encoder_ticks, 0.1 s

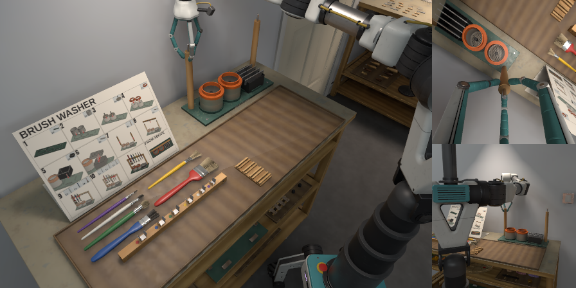R joints 94 51 -74 42 -103 103 120, 643 -519 251, 0 0 -100, 65 76 0, 21, tips 0 -16 199, 15 9 199, -15 9 199. Torso joints 386. Base. Camera 532 499 851, 0 -70 -72, -100 -2 2
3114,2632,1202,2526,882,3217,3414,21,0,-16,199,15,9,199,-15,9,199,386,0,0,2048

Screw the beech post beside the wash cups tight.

3108,2636,1213,2536,878,3216,3699,6,0,-7,196,6,3,196,-5,2,196,386,0,0,2048
